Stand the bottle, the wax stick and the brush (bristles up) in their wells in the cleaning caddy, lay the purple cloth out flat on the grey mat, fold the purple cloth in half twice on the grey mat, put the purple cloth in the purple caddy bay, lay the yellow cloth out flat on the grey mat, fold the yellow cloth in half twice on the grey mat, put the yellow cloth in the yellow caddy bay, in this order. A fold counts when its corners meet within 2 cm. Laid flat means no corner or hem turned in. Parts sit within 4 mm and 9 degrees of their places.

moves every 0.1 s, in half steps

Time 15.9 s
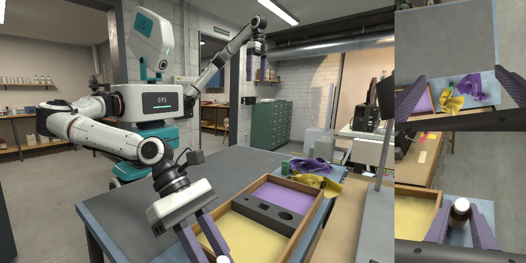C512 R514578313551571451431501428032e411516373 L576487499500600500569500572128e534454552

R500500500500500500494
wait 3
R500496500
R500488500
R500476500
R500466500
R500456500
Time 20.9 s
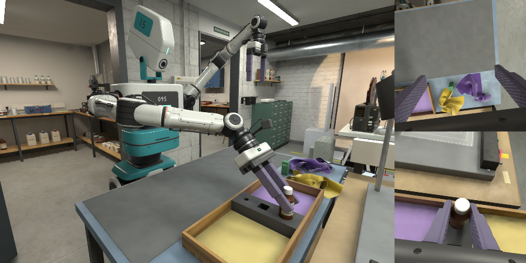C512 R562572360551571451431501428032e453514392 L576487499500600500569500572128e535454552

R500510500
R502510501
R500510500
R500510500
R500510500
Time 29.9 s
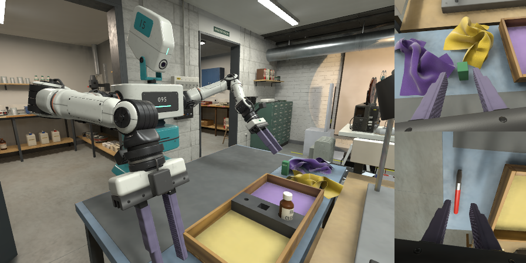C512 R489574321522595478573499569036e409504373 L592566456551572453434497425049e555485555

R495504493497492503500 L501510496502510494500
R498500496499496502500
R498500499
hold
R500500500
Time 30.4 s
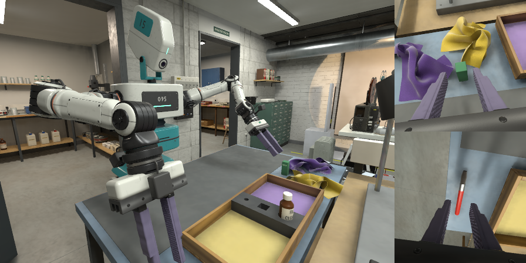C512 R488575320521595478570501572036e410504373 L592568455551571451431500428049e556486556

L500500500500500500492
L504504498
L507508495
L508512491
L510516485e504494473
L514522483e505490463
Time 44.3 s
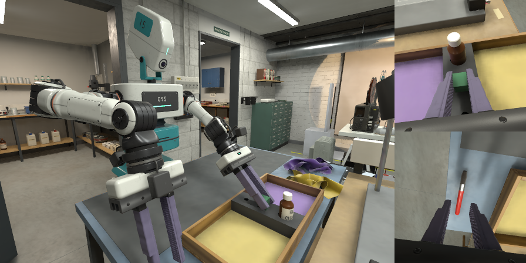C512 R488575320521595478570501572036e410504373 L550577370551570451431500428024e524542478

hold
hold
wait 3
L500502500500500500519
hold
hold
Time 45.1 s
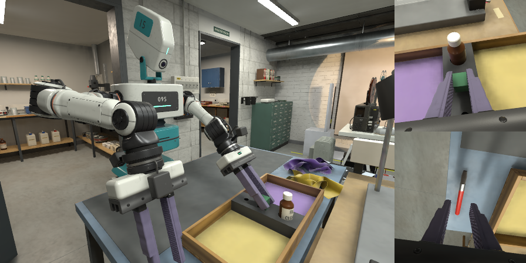C512 R488575320521595478570501572036e410504373 L550577370551571451431500428024e524542478

hold
hold
hold
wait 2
L497496503
L495488506
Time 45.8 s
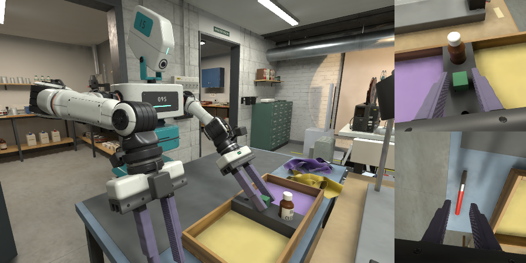C512 R488575320521595478570501572036e410504373 L550577371551571451431500428043e524542478

L488472511
L482460516
L481452523
L485450531
L493452543
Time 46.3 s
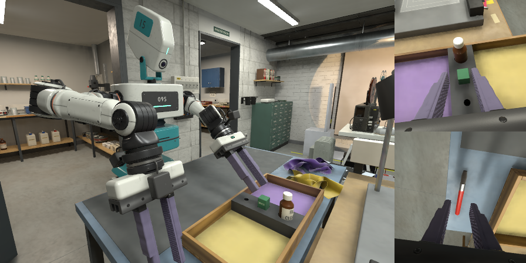C512 R488575320521595478570501572036e410504373 L546565378551571451431500428043e528541480

L504458555
L515464567
L523468573
L529472578
L534478579
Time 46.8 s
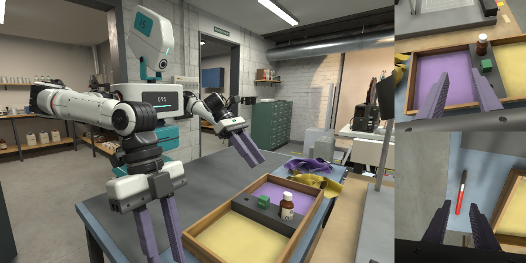C512 R488575320521595478570501572036e410504373 L550556395551570450431500428043e539543492

L539486576
L544494572
L550502572e528516564
L552506573
L554508573
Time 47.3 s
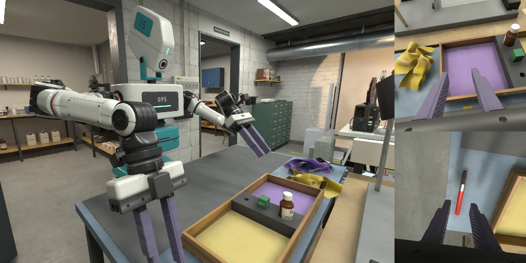C512 R488575320521595478570501572036e410504373 L564555417551570451431500428043e548547510

L556506571
L546506563
L538506552
L526506534
L516504521
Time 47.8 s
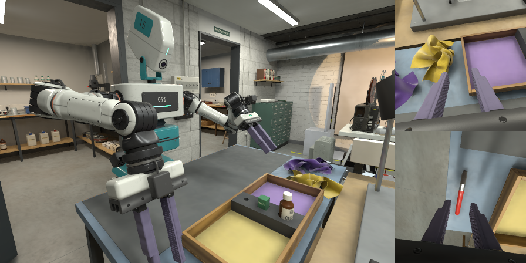C512 R488575320521595478570501572036e410504373 L574556431551571451431500428043e552548528

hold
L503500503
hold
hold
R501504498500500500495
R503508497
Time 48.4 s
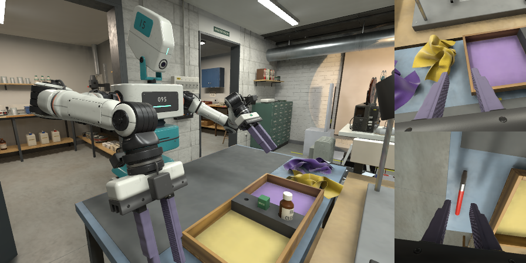C512 R488576320521595478570501572036e410504373 L575556432551571451431500428043e553547529

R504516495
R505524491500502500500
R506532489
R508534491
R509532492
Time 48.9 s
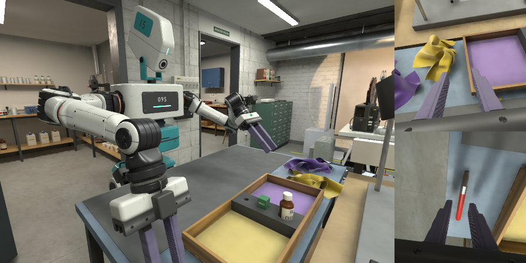C512 R490582318521595478570501571031e413508373 L575556432551571451431500428043e553547529

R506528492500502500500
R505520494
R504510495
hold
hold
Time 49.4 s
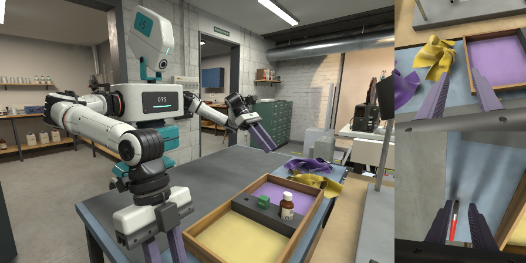C512 R491587316521595478571500570031e416510374 L575556432551571451431500428043e553547529

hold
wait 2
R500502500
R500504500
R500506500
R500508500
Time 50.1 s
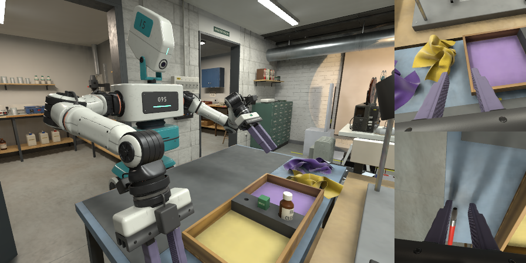C512 R491588316521595478571501570031e416511374 L575556432551571451431500428043e553547529

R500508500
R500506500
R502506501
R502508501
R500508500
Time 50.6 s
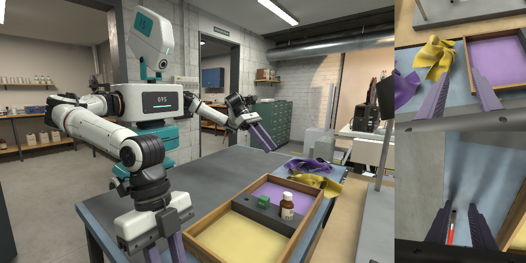C512 R491590316521595478571501570031e417512374 L575556432551571451431500428043e553547529

R500500500
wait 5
R498498499
R498494499
R500486500
R501480498
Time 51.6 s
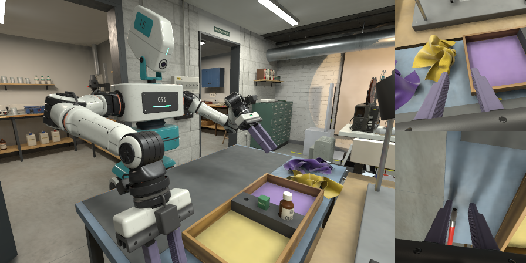C512 R491588316521595478571501570031e416511374 L575556432551571451431500428043e553547529

R503478497497500497500
R505478494495500496500
R507482488494500495500
R512486482492500491500
R517492475489500488500
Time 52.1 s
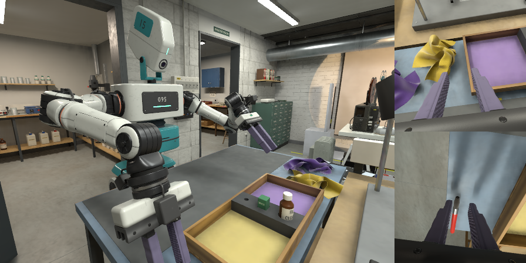C512 R493583314525593474571501570031e414509373 L575556432551571451431500428043e553547529

R518496471487500487500
R520496472486500486500
R519496474486500486500
R519498474487500487500
R519500474490500490500
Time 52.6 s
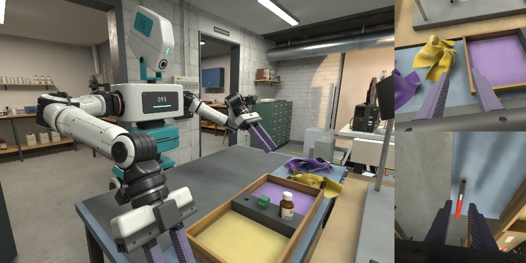C512 R499582305537585462571500570031e412511373 L575556432551571451431500428043e553547529

R519504477494500492500
R518508478495500493500
R515510484
R513510487
R508508491
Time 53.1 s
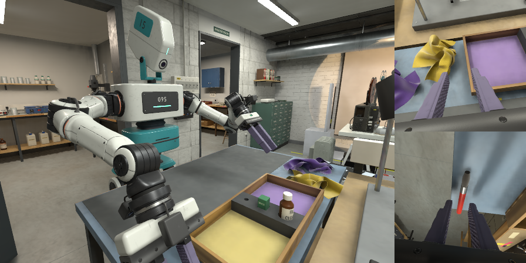C512 R503584301540582460571500570031e418515374 L575556432551571451431500428043e553547529

R505506497
hold
hold
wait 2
R498500499
R500504497
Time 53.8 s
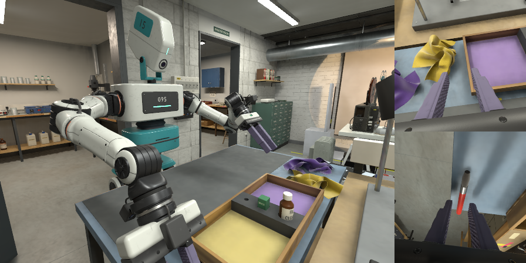C512 R503584300540582459571500570031e419515374 L575556432551571451431500428043e553547529

R501508498
R502510501
R500510500
R500510500
R500508500
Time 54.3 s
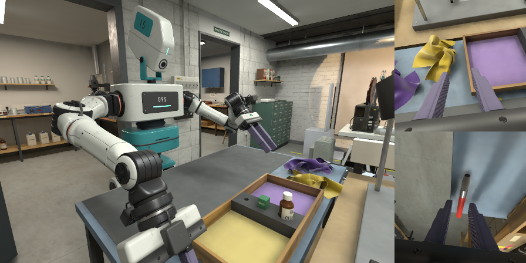C512 R503587300540582459571500570031e420517375 L575556432551571451431500428043e553547529

R500508500
R500508500
R500508500
R500506500
R500504500
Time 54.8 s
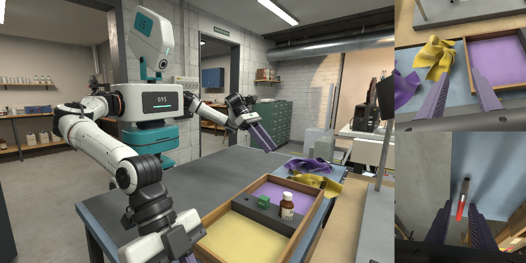C512 R503589300540582459571500570031e420518375 L575556432551571451431500428043e553547529

hold
hold
R500504500500500500491
hold
hold
hold
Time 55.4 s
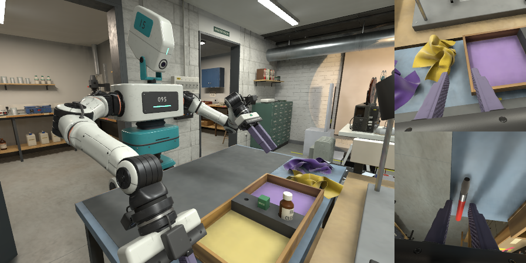C512 R503589300540582459571500570025e420518375 L575556432551571451431500428043e553547529

hold
R500504500500500500491
hold
R503504503500500500494
hold
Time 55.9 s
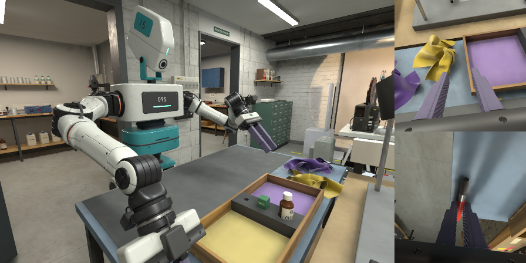C512 R503589300541582459571500570011e420518375 L575556432551571451431500428043e553547529

hold
hold
R500504500502500501495
hold
hold
R499500502
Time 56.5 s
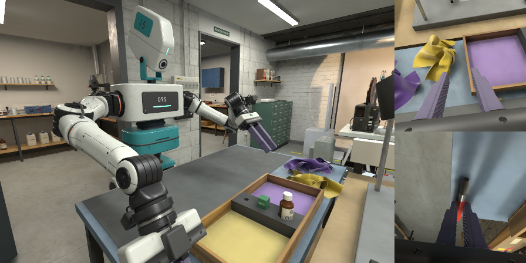C512 R503589300540582459571500570011e420518375 L575556432551571451431500428043e553547529

R497494503
R496482505
R496468505
R495462506
R492462506
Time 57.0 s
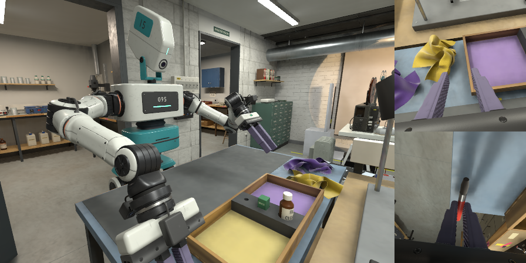C512 R503583301540582459571500570011e417514374 L575556432551571451431500428043e553547529

R494464511503504497500
R496466515505508494500
R498474519508514491500
R500480523511520486500
R501484527513522484500
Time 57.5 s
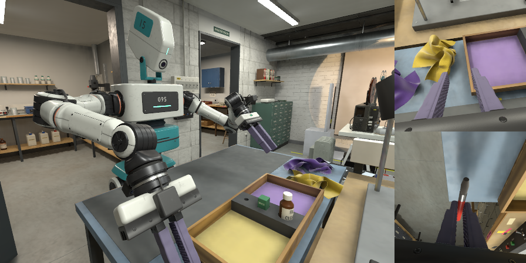C512 R501575306542581459578491562011e410509373 L575556432551571451431500428043e553547529

R501484527514524483500
R504484529514526483500
R504484527514524483500e483484499
R505482525514524483500
R504482524514524483500
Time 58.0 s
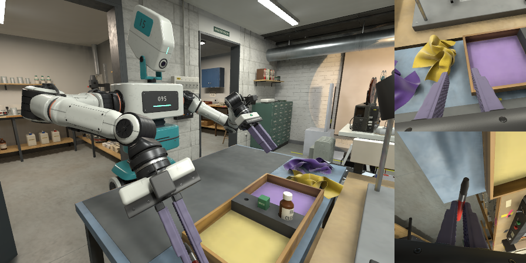C512 R502571313545579459586473542011e404506372 L575556432551571451431500428043e553547529

R504486527513524484500
R506484528514524483500
R503482528514526483500
R501482527514524483500
R504484527514524483500
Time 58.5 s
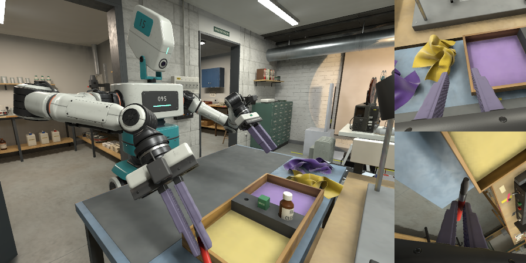C512 R503565321548577458587453514011e400504372 L575556432551571451431500428043e553547529

R504484527513524484500
R504484527513526484500
R505482525514526483500
R504482524514524483500
R503482525512524482500
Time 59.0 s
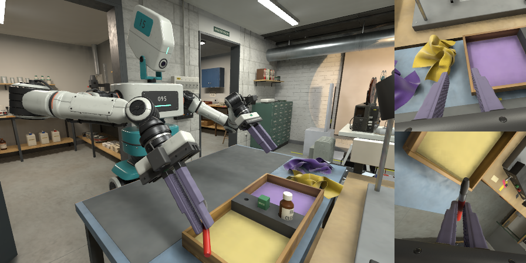C512 R504561328550575456580441489011e397504373 L575556432551571451431500428043e553547529

R504482527512524482500
R504484524514524483500
R504486524513526484500
R503486525513526484500
R504488527514524483500
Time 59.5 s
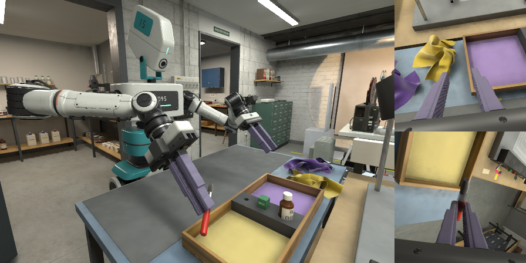C512 R505557335551572453563431464011e396504373 L575556432551571451431500428043e553547529

R507490526515524481500
R511492527515522481500
R516496531514520483500e513498500
R519498531515522481500
R520498532518522481500
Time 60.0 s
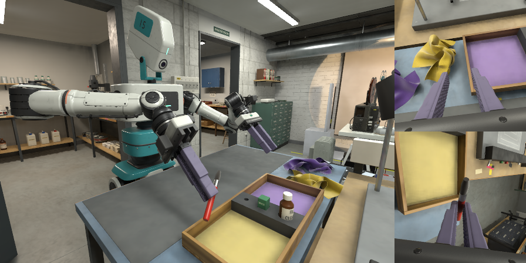C512 R509554344553569451538429440011e398505372 L575557432551571451431500428043e553547529

R520498532518520481500
R522500533515520481500
R523502532515520481500
R523500532516522480500
R523500532516522480500
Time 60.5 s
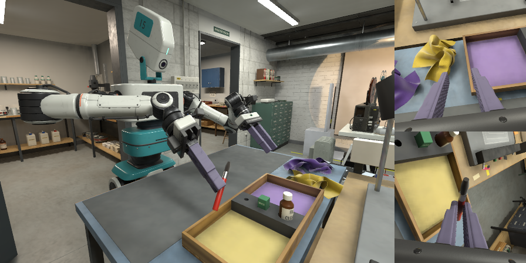C512 R515554352555568451514435426011e404507372 L575556432551571451431500428043e553547529

R522500530515520481500
R523500532515520481500
R520500532516520480500
R520500532515520479500e524508502
R520500529515522481500
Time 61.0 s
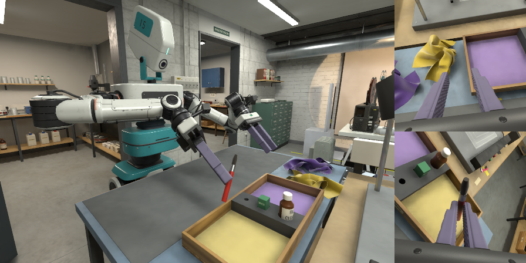C512 R521554361558564450484448416011e410511373 L575556432551571451431500428043e553547529

R522502530515520481500
R520502529516520480500
R519500531516522480500
R520500532515522481500
R522500530515520481500
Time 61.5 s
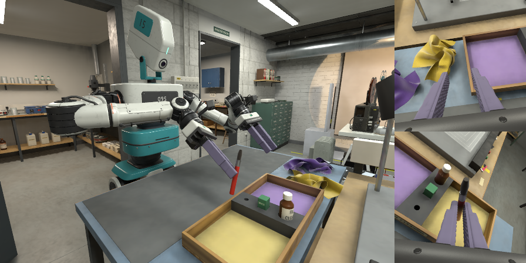C512 R526554369559561448461465415011e419515374 L575556432551571451431500428043e553547529

R520502529516520480500
R519502531516520480500
R520500532515520481500
R519500531515520481500
R519502528514520483500
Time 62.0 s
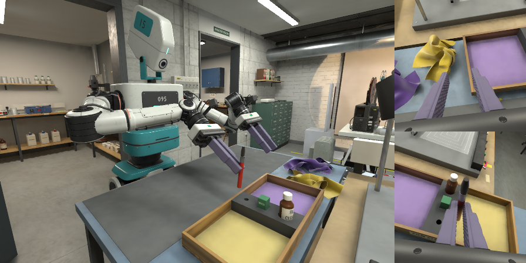C512 R533554378560558445438490422011e427521378 L575556432551571451431500428043e553547529

R517510524511516486500e530512514
R516514518509512489500
R511522512
R511528506501502498500
R509528505
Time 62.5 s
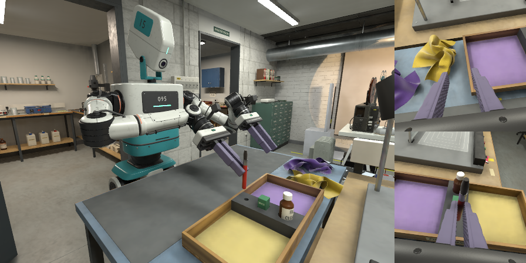C512 R536558383559558443431500428011e433525381 L575556432551571451431500428043e553547529

R507522503
R505516504
R503510500
R501504498
hold
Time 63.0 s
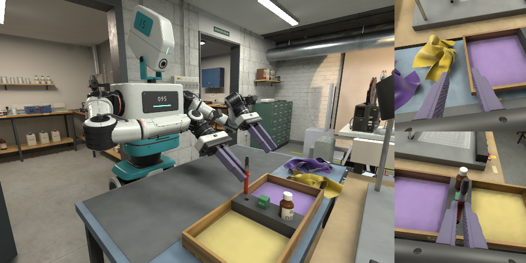C512 R538563383559557443431500428011e434527382 L575556432551571451431500428043e553547529

R500500500
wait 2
R500502500
R500504500
R502508501
R502512501
R500512500
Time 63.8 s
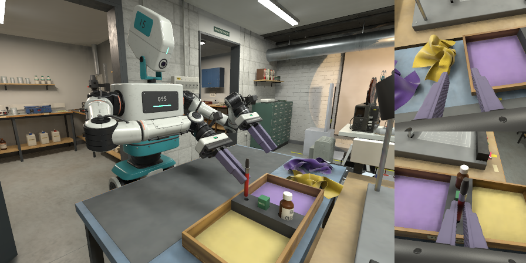C512 R538565383559557443431500428011e434528382 L575556432551571451431500428043e553547529

R500508500
R500506500
R500506500
R500506500
R498506499
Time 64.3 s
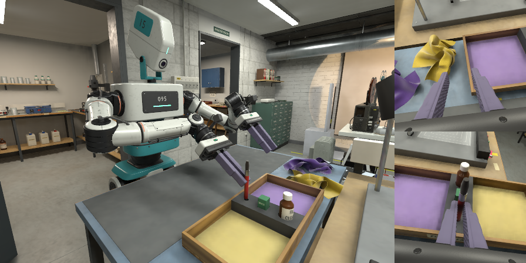C512 R538567383559557443431500428011e434529382 L575556432551571451431500428043e553547529

R500506500
R500506500
R500506500
R500508500
R500510500
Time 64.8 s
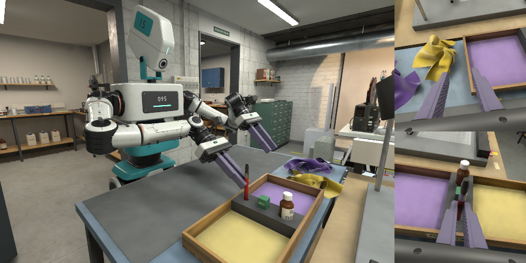C512 R538569383559557443431500428011e434530382 L575556432551571451431500428043e553547529

R500510500
R500510500
R500510500
R499512502
R499512502
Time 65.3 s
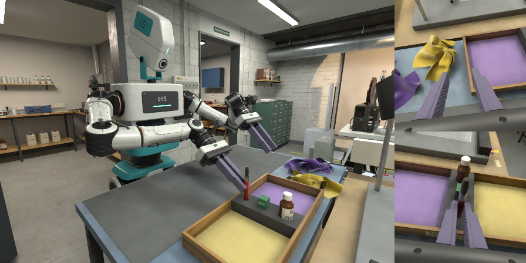C512 R538572383559557443431500428011e434531383 L575556432551571451431500428043e553547529

R499512502
R499512502
R499512502
R500498500
hold
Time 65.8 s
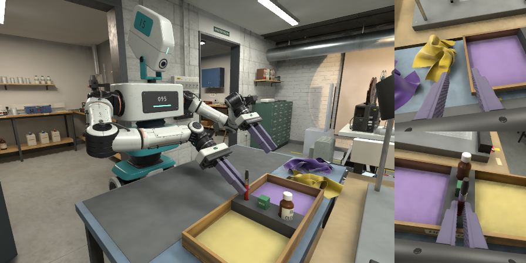C512 R538573383559557443431500428011e434532383 L575557432551571451431500428043e553547529

hold
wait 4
R499500502
R499502502
R499504502
R499506502
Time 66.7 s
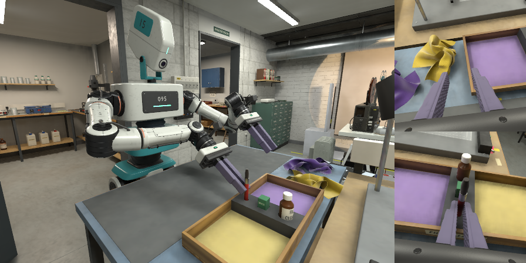C512 R538573383559557443431500428011e434532383 L575556432551571451431500428043e553547529

R500508500
R500508500
R499504502
R499504502
R499506502
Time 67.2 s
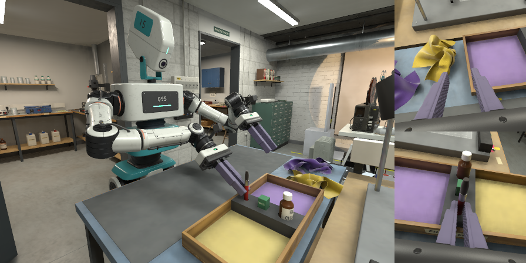C512 R538575383559557443431500428011e434533383 L575556432551571451431500428043e553547529

R500508500
R500506500
R500504500
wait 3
R500502500500500500521
hold
hold
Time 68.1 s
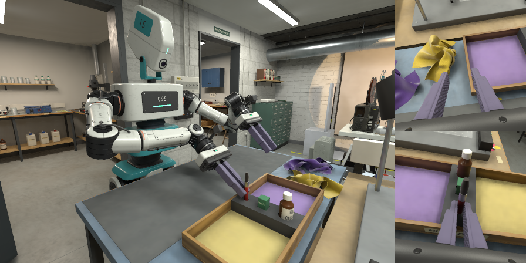C512 R538576383559557443431500428011e433534383 L575556432551571451431500428043e553547529

hold
hold
hold
hold
hold
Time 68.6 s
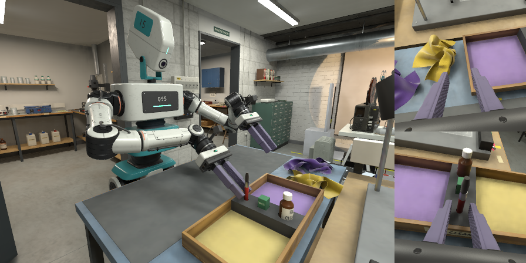C512 R538576383559557443431500428032e433534383 L575556432551571451431500428043e553547529

hold
R496498502
R492494506
R487488513
R482482516
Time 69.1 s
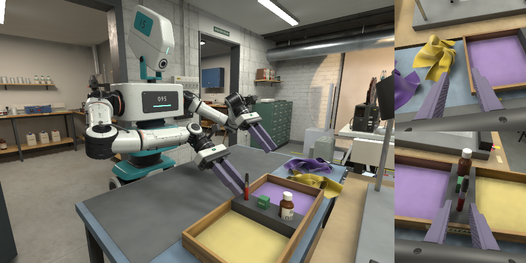C512 R536575385559557443431500428032e433533383 L575556432551571451431500428043e553547529

R477476522
R474474525
R473474527
R474474525
R478476521e501474493
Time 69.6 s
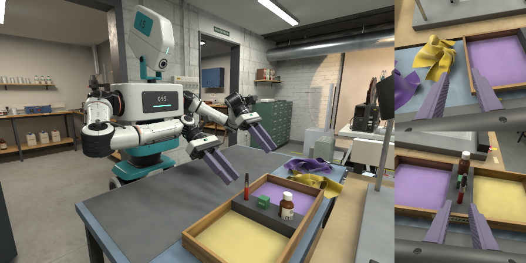C512 R530568391559557443431500428032e431532382 L575556432551571451431500428043e553547529

R482480516e503462493
R487488513
R491494508
hold
hold
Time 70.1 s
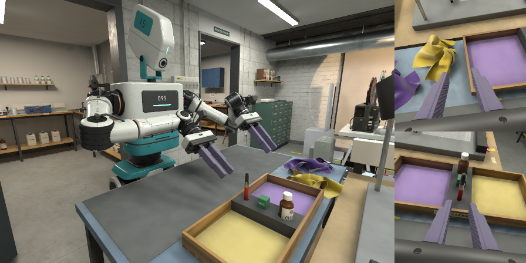C512 R526564394559557443431500428032e432527381 L575557432551571451431500428043e552547530

hold
R499498502501498498532 L505500504500498503497
R495496503501494498500 L509502508499494504500
R489494507498490499500 L517504517500488510507
R484492507497488497500 L524506525500484513500
R478490511498484496500 L530508530499480517500
